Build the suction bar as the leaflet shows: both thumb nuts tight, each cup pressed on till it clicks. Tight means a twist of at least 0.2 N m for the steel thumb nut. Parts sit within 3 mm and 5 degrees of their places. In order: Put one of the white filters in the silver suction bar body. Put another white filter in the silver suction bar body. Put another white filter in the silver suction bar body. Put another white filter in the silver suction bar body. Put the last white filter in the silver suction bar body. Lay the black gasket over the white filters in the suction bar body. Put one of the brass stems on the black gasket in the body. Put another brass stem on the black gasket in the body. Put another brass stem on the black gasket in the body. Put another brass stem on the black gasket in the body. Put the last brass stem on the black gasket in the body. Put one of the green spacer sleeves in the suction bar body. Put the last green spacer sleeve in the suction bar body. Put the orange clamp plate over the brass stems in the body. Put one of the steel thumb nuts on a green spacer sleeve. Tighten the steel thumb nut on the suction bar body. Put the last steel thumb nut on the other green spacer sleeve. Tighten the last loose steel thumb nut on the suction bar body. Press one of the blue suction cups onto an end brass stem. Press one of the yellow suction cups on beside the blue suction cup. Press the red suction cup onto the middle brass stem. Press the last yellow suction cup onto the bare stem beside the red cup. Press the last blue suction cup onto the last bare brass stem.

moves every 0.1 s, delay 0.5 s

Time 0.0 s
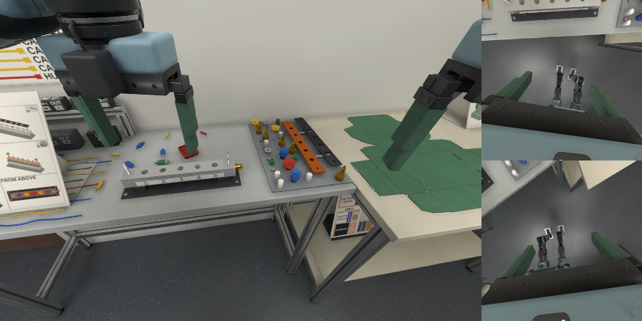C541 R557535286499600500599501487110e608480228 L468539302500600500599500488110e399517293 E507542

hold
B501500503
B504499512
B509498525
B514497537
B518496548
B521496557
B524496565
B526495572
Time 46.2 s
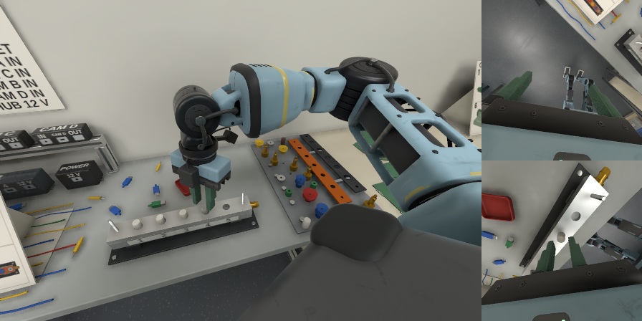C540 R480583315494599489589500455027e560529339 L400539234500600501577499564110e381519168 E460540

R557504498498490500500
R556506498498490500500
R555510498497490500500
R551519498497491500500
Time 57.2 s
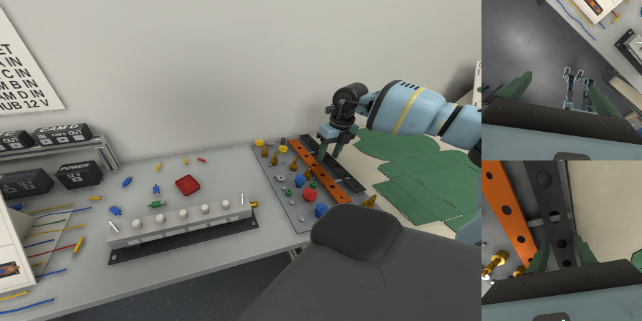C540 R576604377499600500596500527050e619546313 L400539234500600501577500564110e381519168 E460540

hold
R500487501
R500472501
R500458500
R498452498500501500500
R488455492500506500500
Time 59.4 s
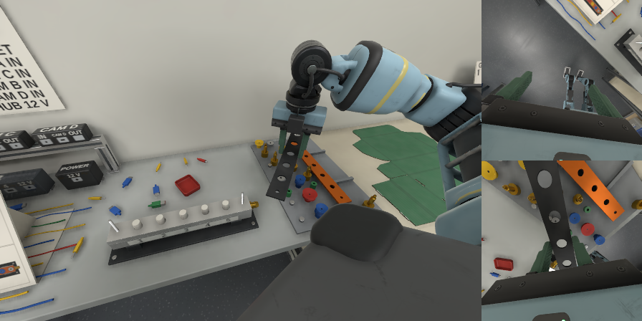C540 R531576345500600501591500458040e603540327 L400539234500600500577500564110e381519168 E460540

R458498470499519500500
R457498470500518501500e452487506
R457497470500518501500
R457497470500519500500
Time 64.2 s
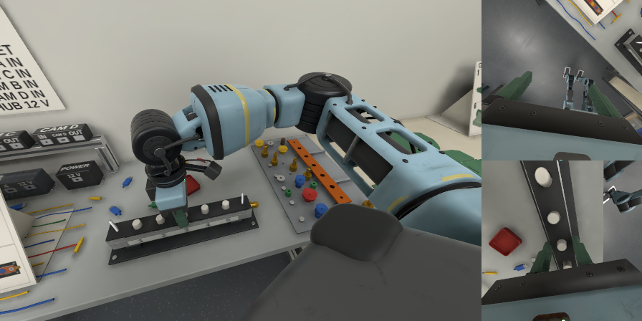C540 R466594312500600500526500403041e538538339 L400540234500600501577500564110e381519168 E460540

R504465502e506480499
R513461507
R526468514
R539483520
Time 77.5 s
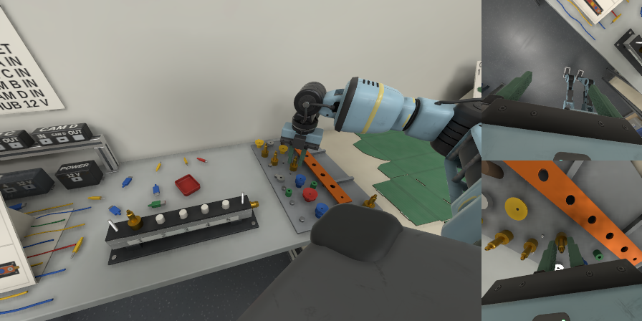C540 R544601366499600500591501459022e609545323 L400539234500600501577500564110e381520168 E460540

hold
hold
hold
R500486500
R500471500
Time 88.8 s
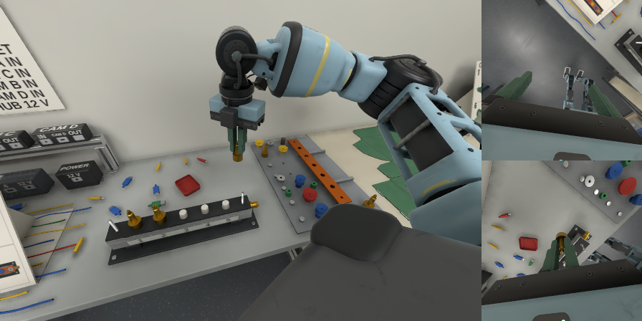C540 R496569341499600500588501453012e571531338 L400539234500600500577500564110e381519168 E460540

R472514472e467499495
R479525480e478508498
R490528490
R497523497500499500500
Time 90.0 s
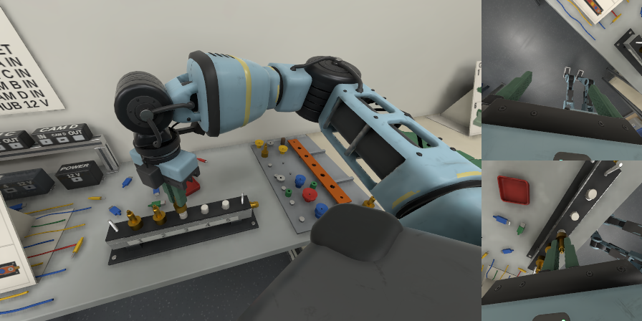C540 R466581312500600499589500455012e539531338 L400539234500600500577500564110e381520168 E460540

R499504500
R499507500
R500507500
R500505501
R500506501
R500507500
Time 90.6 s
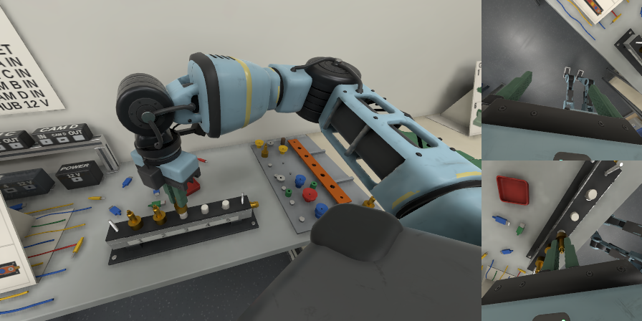C540 R466581312500600499589500455012e539531338 L400539234500600501577500564110e381520168 E460540

R500507499
R500507500
hold
R500501500
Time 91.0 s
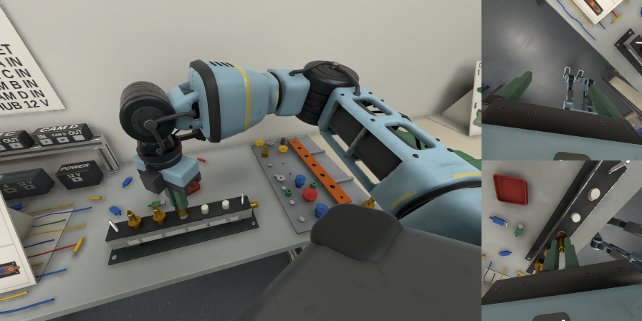C540 R466584312500600499589499455012e539533338 L400539234500600501577500564110e381520168 E460540

hold
hold
R500501500500500500514
R500501500500500500510
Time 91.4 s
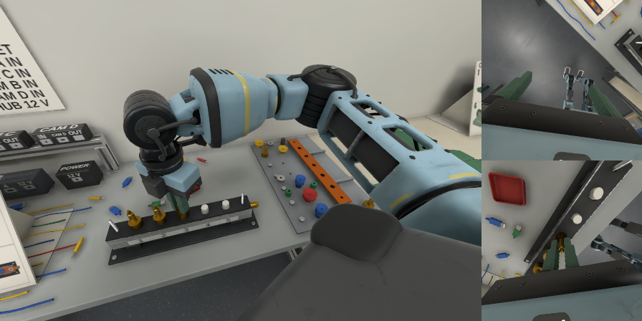C540 R466587312500600499589499455012e539534338 L400539234500600501577500564110e381520168 E460540

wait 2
R500492500
R500478500
R504469506
R513468517
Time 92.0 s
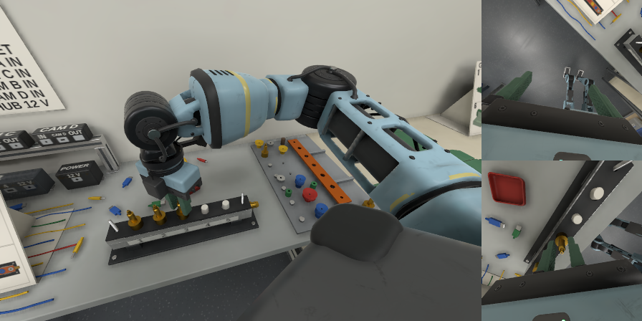C540 R466587312500600499589500455021e539535338 L400539234500600501577500564110e381520168 E460540

R522476529500501500500
R528488537e536496504
R531497541
R531501542
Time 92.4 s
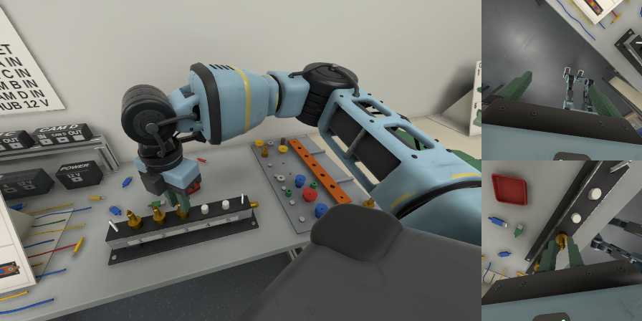C540 R466583312500600499589500455022e539533338 L400539234500600500577500564110e381520168 E460540

R532502542
R532502541500501500500
R532502542
R531502542e526503497
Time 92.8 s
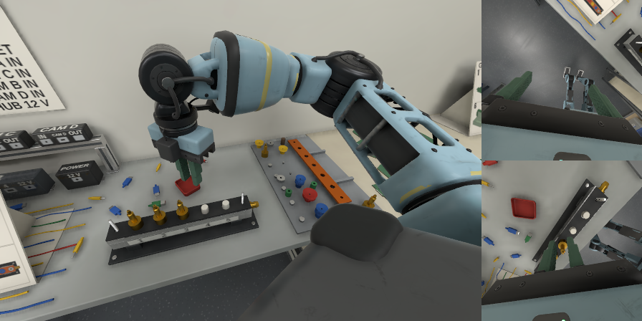C540 R476573325499600499589500454022e553529339 L400539234500600501577500564110e381520168 E460540

R531502542e524501496
R531501541501501500500
R532502542
R531503542
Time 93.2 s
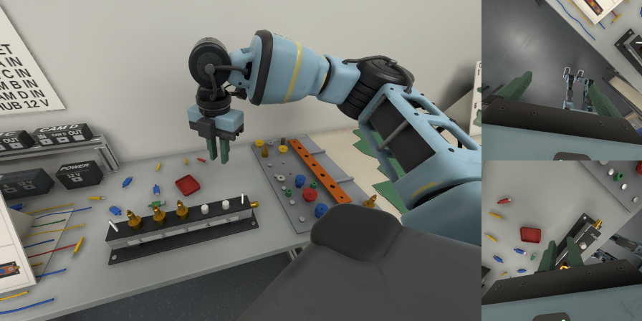C540 R490574343499600499588500453022e568533339 L400539234500600501577499564110e381520168 E460540

R531507541
R531510540
R528517537501501500500
R523526530
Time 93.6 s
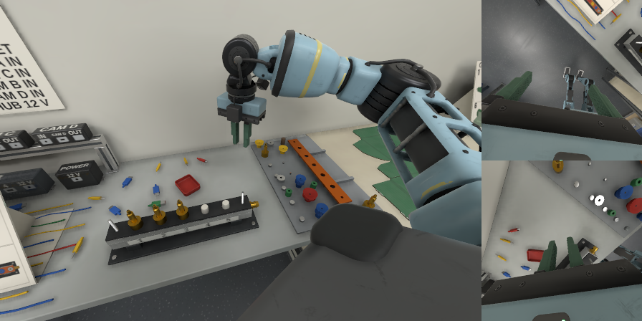C540 R503574361499600499588501453022e577534338 L400539234500600501577499564110e381519168 E460540

R515530519
R506527508e504505499
R501519502
R500510500
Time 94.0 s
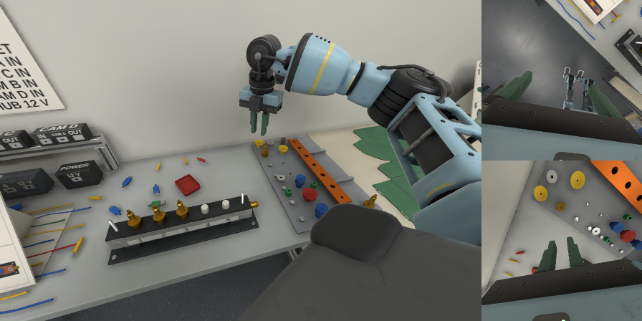C540 R515577376499600499588501453022e581536337 L400539234500600501577499564110e381519168 E460540

R500505500
hold
hold
hold
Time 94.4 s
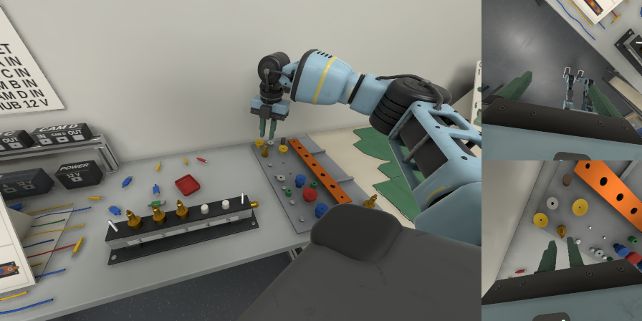C540 R522588385499600499588501452022e582540337 L400539234500600500577500564110e381519168 E460540

R499511499
R499521499
R500524500
R500519500
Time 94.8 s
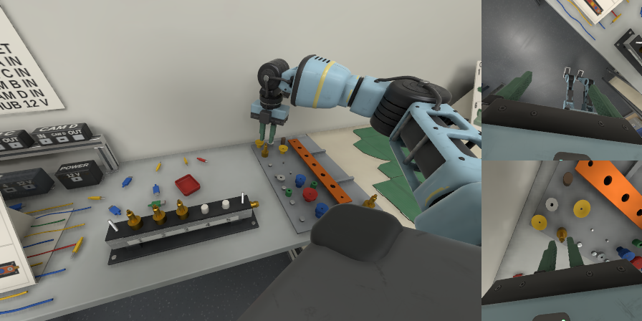C540 R522591385499600500588501452022e583540337 L400539234500600501577500564110e381519168 E460540

R500512500
hold
R500501500
R500500500500499500485
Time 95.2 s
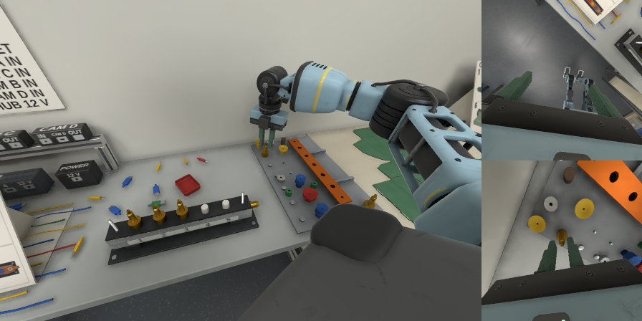C540 R522597385499600500588501452022e583542337 L400539234500600501577500564110e381519168 E460540

hold
hold
hold
hold
hold
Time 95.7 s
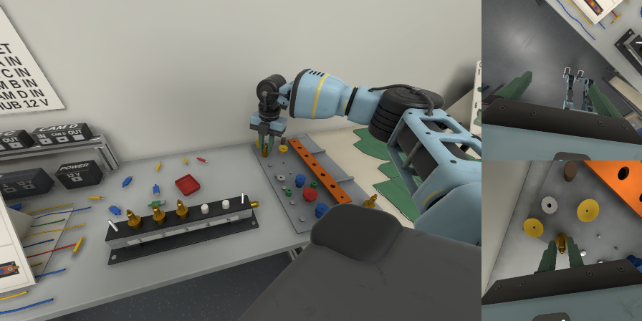C540 R522601385499600500588501452022e583544337 L400539234500600501577500564110e381519168 E460540

R500486500
R500471500
R500457500
R499451498
R493452490
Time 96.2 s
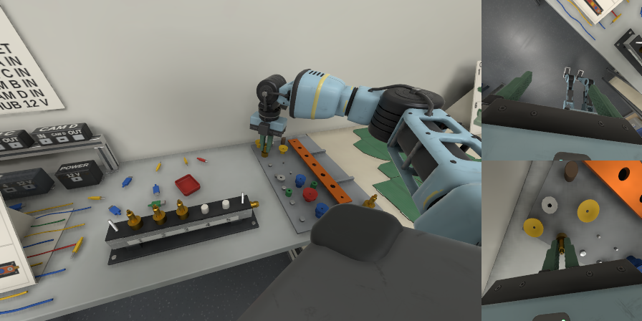C540 R522601385499600500588501452011e583544337 L400539234500600501577500564110e381519168 E460540

R487461480500501499500
R480474468e497487499
R474485459
R471492454500499500500
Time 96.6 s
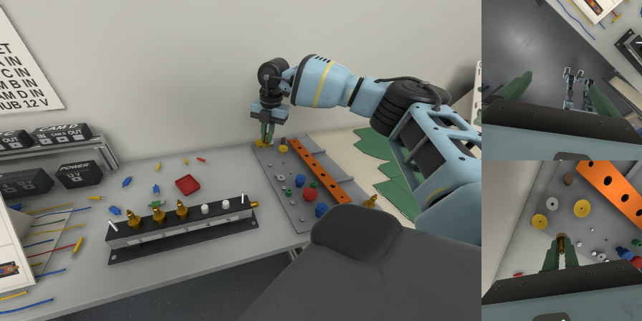C540 R522587385498600500588501452011e583541337 L400539234500600501577500564110e381519168 E460540

R471496453
R471496454
R471496454
R471496453e482493503
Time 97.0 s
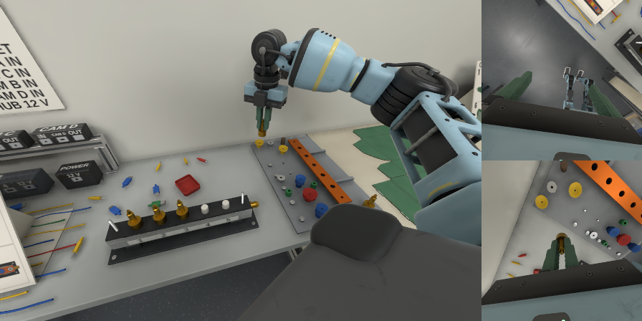C540 R514573372499600501588501452011e581534337 L400539234500600501577500564110e381519168 E460540

R471496453e477491503
R472495454e476489502
R472496454499499500500
R471497454
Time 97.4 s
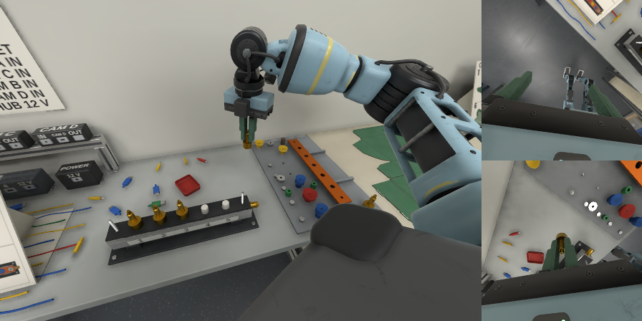C540 R501571352500600501588501453011e575533338 L400539234500600500577500564110e381520168 E460540

R472500456
R477513462
R483524471
R491527485e489508501
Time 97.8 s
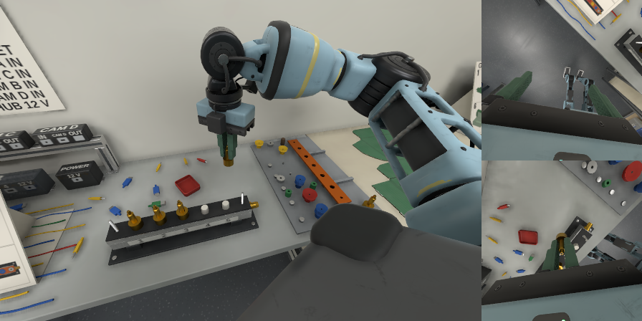C540 R491569335500600501588500453011e568530339 L400540234500600500577500564110e381519168 E460540

R497524495e496508501
R500516500e501505501
R500508501e501505501
R500502501e500501500
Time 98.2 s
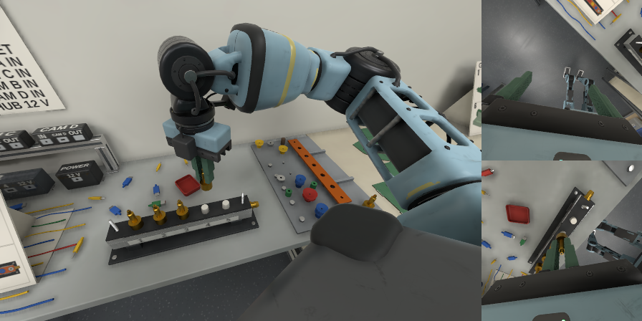C540 R480572318500600500588500453011e554528339 L400539234500600501577500564110e381519168 E460540

hold
hold
hold
hold
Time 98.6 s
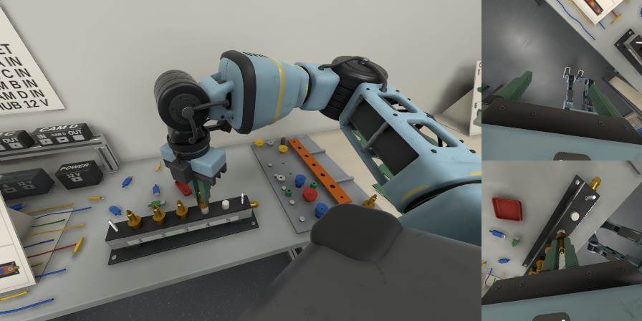C540 R478581315500600500588500453011e551531340 L400539234500600501577500564110e381520168 E460540

R500503500
R501507500
R501508500
R500506500
R500506500
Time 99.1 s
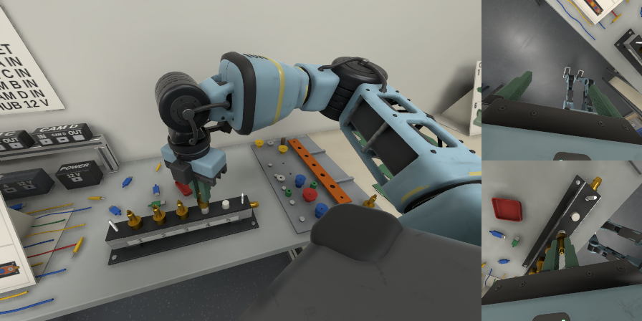C540 R478581315500600500588500453011e551532340 L400539234500600501577500564110e381519168 E460540

R500507500
R500507500
R500507500
hold
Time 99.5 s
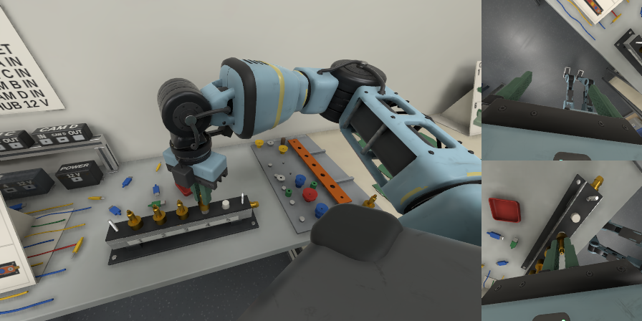C540 R479584315500600500588500453011e552533340 L400539234500600501577500564110e381519168 E460540

hold
hold
R500501500500500500514
R500501500500500500511
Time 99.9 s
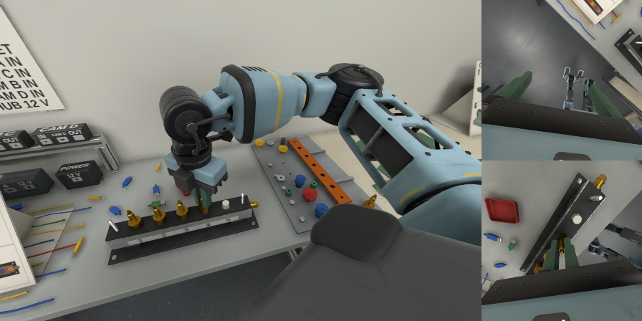C540 R478587315500600500588500453011e552534340 L400539234500600501577500564110e381519168 E460540

hold
hold
R500491500
R500476500
R508467501
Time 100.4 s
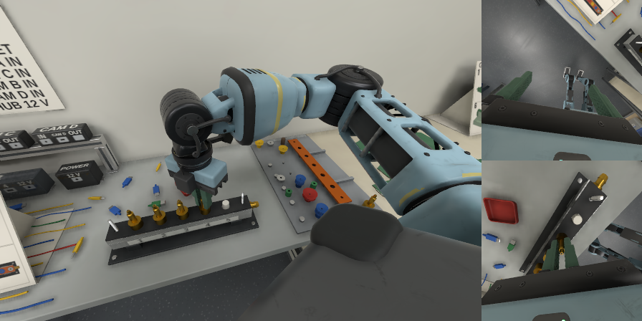C540 R478587315500600500588500453013e552535340 L400539234500600501577500564110e381519168 E460540

R522467502
R538475504500499500500
R548488506e550498497
R553497506e556504494
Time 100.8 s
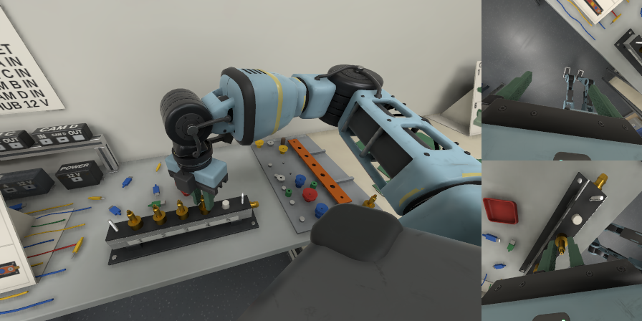C540 R479586315500600500588500453022e552534340 L400539234500600500577500564110e381519168 E460540

R555501506e556509490
R554501506500499499500e557510486
R554501506e558511481
R555501506e556513476
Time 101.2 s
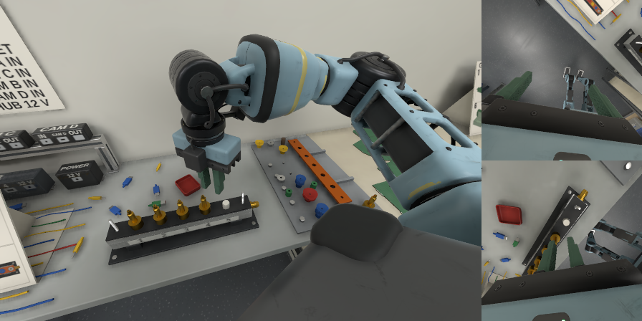C540 R487574316500600500589501454022e561530340 L400539234500600501577499564110e381519168 E460540

R555502506500499499500
R555502506
R554502506499499500500
R555501506
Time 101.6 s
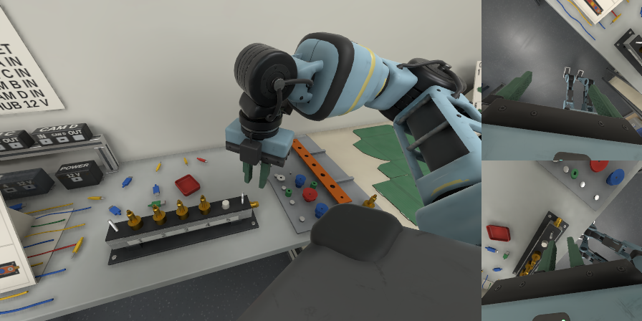C540 R510573319499600500589501455022e585533335 L400539234500600501577499564110e381519168 E460540

R555501506500499499500
R554502506e535519453
R554503506500499500500e531516451
R554505506e528506447 Le500500501
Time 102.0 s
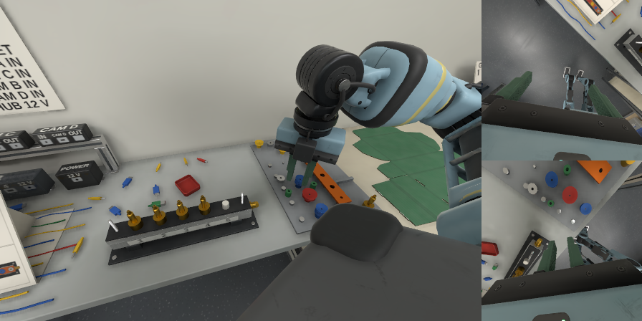C540 R534574321499600501590501456022e609539323 L400539234500600501577499564110e381520168 E460540

R553508506e524495445
R549517506500499499500e519484446
R541526505e514479451
R528530503e508486466
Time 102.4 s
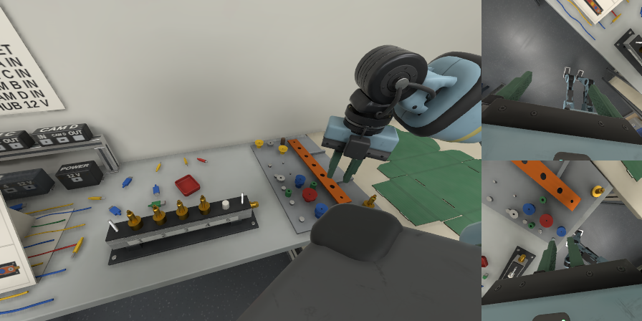C540 R557574324499600500590501457022e627547303 L400539234500600501577499564110e381519168 E460540

R513527502
R503520501
R499512500
R499505500
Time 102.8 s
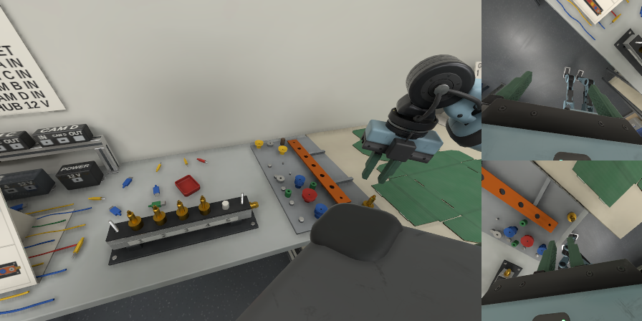C540 R579579326498600500591501458022e637546279 L400540234500600501577499564110e380520168 E460540

hold
R500500500
hold
hold
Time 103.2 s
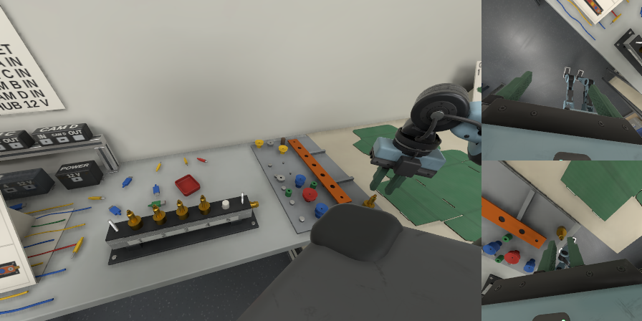C540 R587590327499600500591501458022e639542270 L400539234500600501577500564110e381520168 E460540

R500510499
R500520499501501500500
R500523500e499503500
R500519500500500500500
R499512500
hold
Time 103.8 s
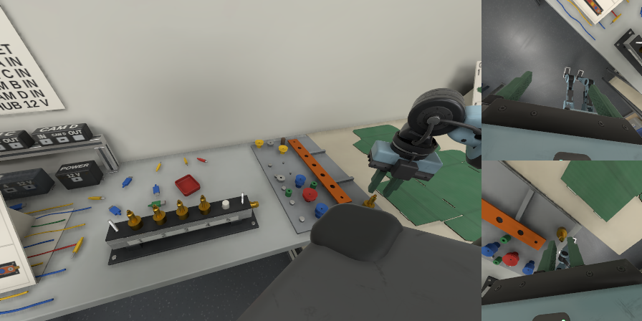C540 R587592327499600500591501458022e639542270 L400539234500600501577500564110e381520168 E460540

R500501500
R500500500500500500484
hold
hold
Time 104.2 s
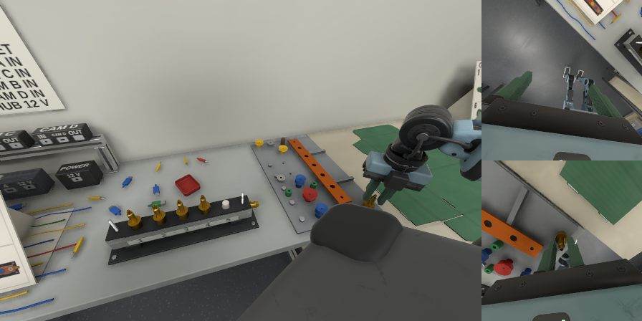C540 R587600327499600501591501458022e639543270 L400539234500600501577500564110e381520168 E460540

hold
hold
hold
R500486500
